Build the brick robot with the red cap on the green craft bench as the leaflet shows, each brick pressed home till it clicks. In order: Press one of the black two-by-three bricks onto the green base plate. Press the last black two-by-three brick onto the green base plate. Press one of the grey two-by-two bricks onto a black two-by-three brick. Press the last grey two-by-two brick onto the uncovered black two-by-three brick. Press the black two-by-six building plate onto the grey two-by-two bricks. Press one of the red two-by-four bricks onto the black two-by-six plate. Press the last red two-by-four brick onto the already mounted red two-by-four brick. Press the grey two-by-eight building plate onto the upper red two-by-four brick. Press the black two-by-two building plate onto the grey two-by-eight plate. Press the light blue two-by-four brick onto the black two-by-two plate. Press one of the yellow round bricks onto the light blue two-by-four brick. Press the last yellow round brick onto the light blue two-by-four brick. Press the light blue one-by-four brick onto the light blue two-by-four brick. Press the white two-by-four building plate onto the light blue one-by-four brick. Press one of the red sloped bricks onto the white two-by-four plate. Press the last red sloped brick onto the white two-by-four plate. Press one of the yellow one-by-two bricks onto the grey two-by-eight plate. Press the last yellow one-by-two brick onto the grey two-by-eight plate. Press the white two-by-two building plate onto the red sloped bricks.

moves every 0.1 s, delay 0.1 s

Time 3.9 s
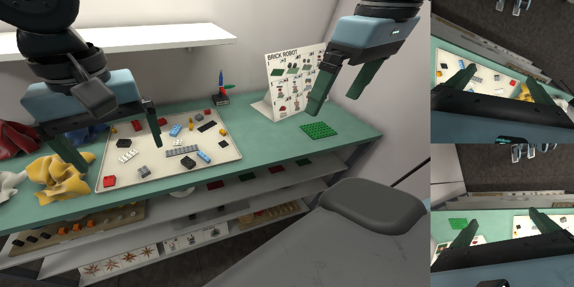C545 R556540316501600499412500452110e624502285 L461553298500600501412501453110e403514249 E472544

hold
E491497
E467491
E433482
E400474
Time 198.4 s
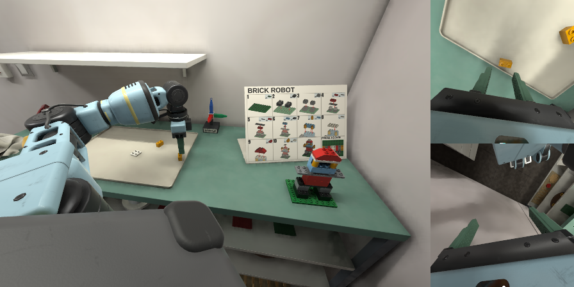C534 R568528176500600499451501587110e556502106 L467593383500600500481500598046e405549340 E560533

L498510501
L500508500
L500505500
hold
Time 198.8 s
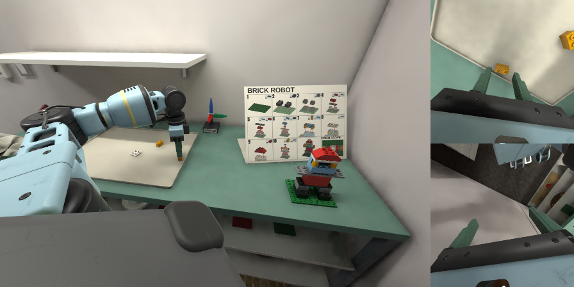C534 R568528176500600499451501587110e556502106 L466597383500600500482500598046e403549339 E560533

hold
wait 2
L500505500
L500510499
L500511499
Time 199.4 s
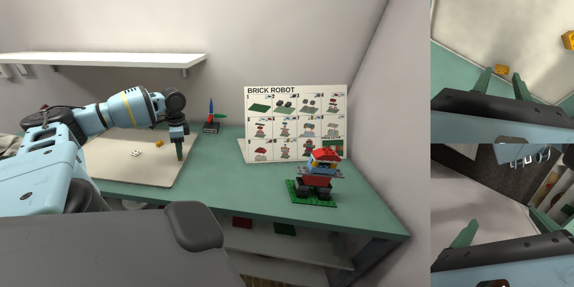C534 R568528176500600499451501587110e556502106 L466599383500600500482500598046e403549339 E560533

L500509499
L500506500
L500503500500500500460
L501501500500500500460
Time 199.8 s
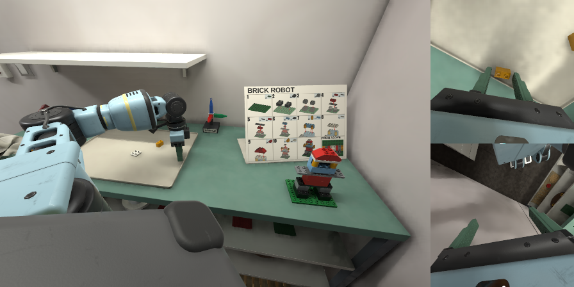C534 R568528176500600499451501587110e556502106 L466602383500600500481500598046e403549339 E560533

L501500500500500500460
L500500500500500500469
L500498500
L500488500
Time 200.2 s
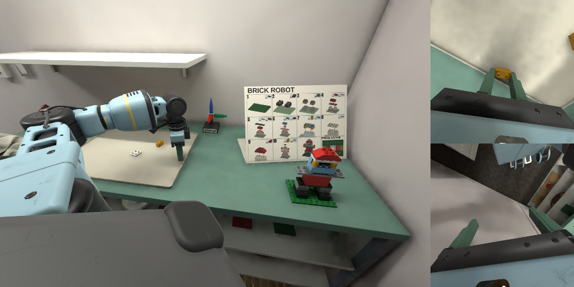C534 R568528176500600499451501587110e556502106 L466602383500600500481500598031e403549339 E560533

L503479499e502502503
L521480491500501500500e511502509
L541487483500502500500
L554494478500503500500
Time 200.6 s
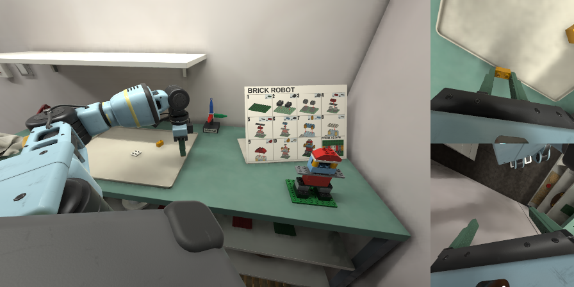C534 R568528176500600499451501587110e557502106 L475594379500600500483500599031e408549342 E560533

L558498476500504500500
L558500475500504500500
L558501475500504499500
L558501475500505499500
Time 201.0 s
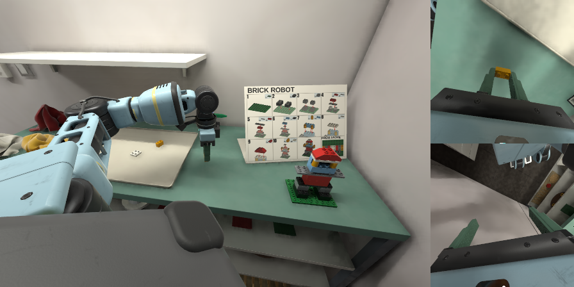C534 R568528176500600499451501587110e556502106 L497593370500600500488500599031e420547350 E560533

L558499475499506500500e550493517
L557493476499506500500e552492513
L556485478500506499500e553488510
L548471482500506499500e548487505
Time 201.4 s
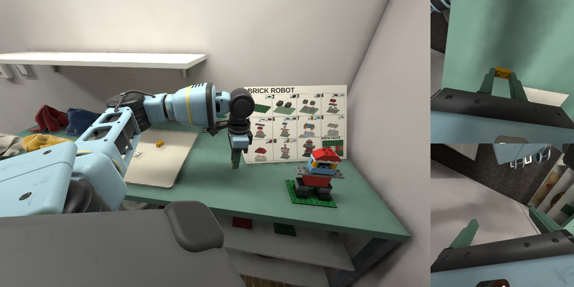C534 R568529176500600499451501587110e556502106 L522592359500600499496501600031e442544357 E560533

L541456487500506500500e544482500
L536450489500505500500
L535449490501505500500
L536450490501505500500
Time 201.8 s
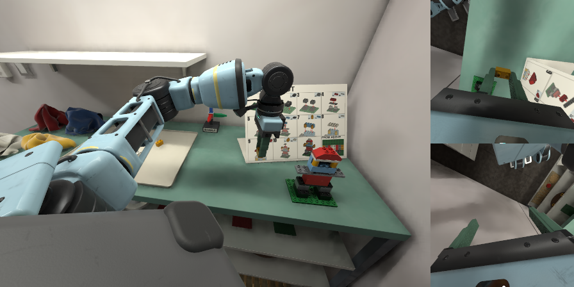C534 R568528176500600499451501587110e556502106 L539572353500600500504500600031e462536357 E560533

L539453488500505500500e544471486
L547466486500504500500e546471481
L554479484500504499500e553479477
L559493482e556487472
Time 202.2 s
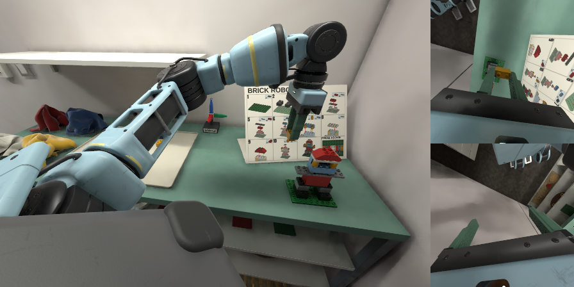C534 R568528176500600499451501587110e556502106 L561555347500600499512501599031e488524349 E560533

L560499482
L554501484
L547502486
L540509489
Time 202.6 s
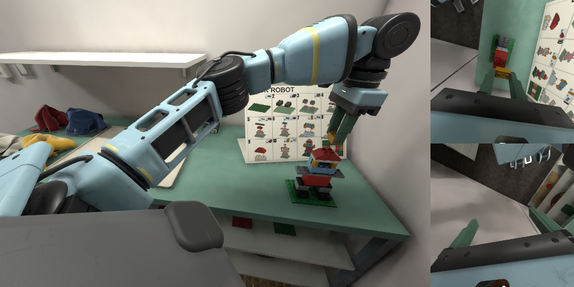C534 R568528176500600499451501587110e556502106 L582554340500600499513501599031e505522338 E560533

L527527492501500500500
L515541496
L506542500
L501533501
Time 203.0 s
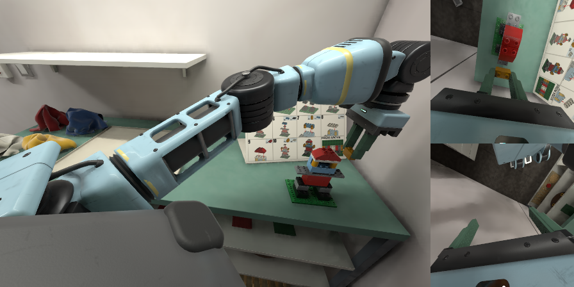C534 R568528176500600499451501587110e556502106 L592566337499600500513500599031e517527329 E560533

L500522500e497508506
L500513500
L500509500
L499509500
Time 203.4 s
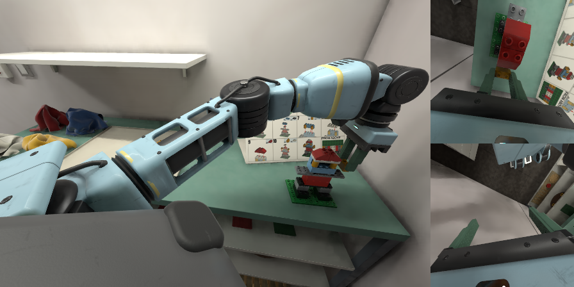C534 R568529176500600499451501587110e556502106 L592575337500600500513500599031e516532332 E560533

hold
hold
hold
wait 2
L500502500500501500500
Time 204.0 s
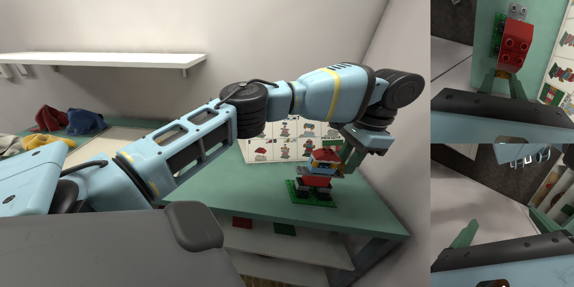C534 R568528176500600499451501587110e556502106 L592576337500600500513500599031e516533332 E560533

L500503500
L500504500
L500504500
L500504500
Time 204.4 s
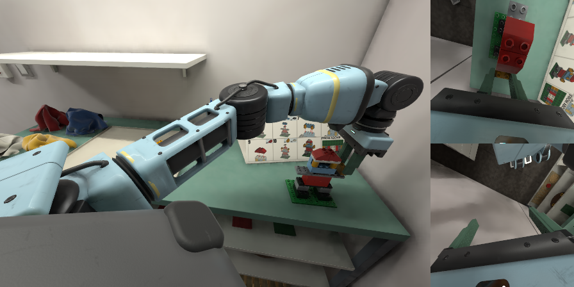C534 R568528176500600499451501587110e556502106 L592578337500600500514500599031e516533332 E560533

L500503500
L500504500
L500507500
hold
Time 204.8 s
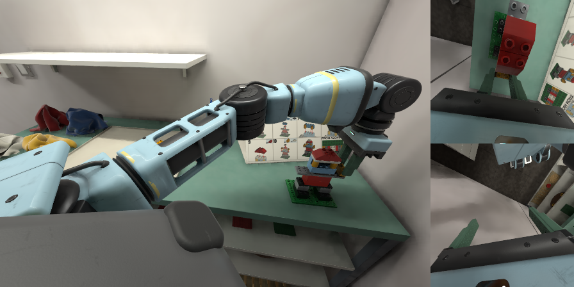C534 R568528176500600499451501587110e557502106 L592579337500600500514500599031e516534332 E560533

hold
L500502500
L500500500
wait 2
L500500500500500500514
L500500500500500500509
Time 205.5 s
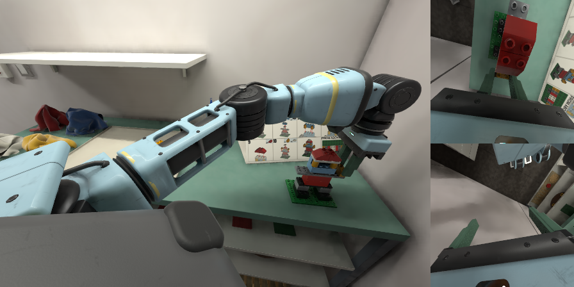C534 R568528176500600499451501587110e556502106 L592579337500600500514500599031e516534332 E560533

hold
hold
hold
hold
L499493500
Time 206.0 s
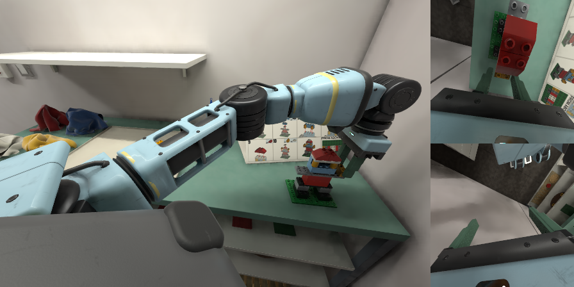C534 R568528176500600499451501587110e556502106 L592579337500600500514500599040e516534332 E560533

L498481500
L487480502
L468493505500501500500
L454504508e453500537
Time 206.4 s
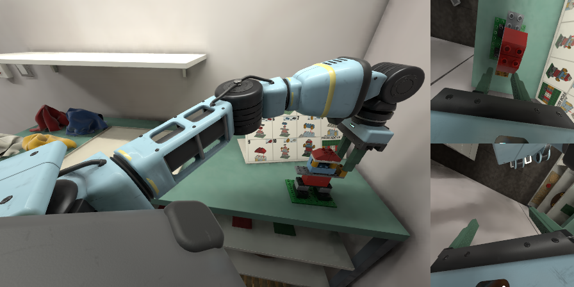C534 R568529176500600499451501587110e556502106 L588573337500600500514500599040e514531334 E560533

L446514509499502500500e447504537
L441522509499503500500e441511535
L438527509499504500500e439514530
L437529510500504501500e438516524
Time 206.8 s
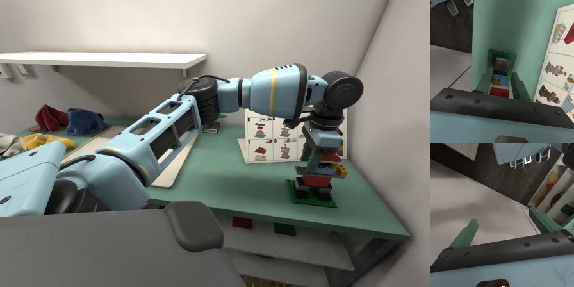C534 R568528176500600499451501587110e556502106 L565580341501600500517500598040e492533349 E560533

L438527510500505501500e441514517
L437527510499505501506
L437524513499505501500
L438519518499505501500
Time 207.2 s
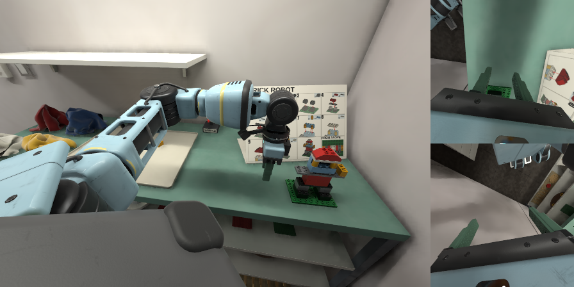C534 R568528176500600499451501587110e556502106 L535592347500600500525500597046e458541358 E560533

L441511526499506500500
L443505533500506500500
L443501537500505501500
L443500537500505501500
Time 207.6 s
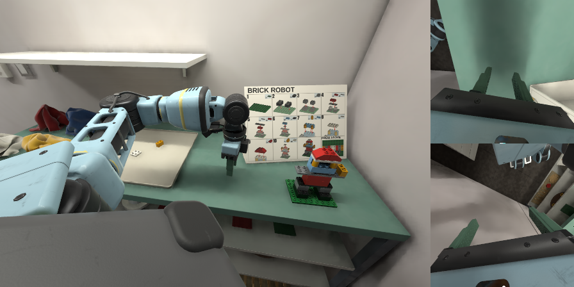C534 R568528176500600499451501587110e556502106 L509595360501600500533500594046e432546355 E560533

L444500537500506500500
L445500537500506500500
L445500537500505501500
Re500500499 L444500538500505501500e471507482
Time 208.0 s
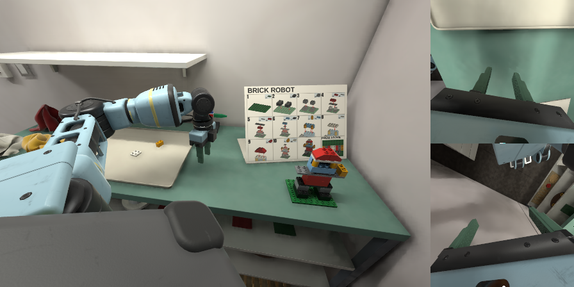C534 R568528176500600499451501587110e556502106 L485595376501600500541500591046e414548347 E560533

L444500538500505501500e476508484
L445500537500504500500e480506486
L444500537500504500500e484503488
L445499537501504500500e490502492
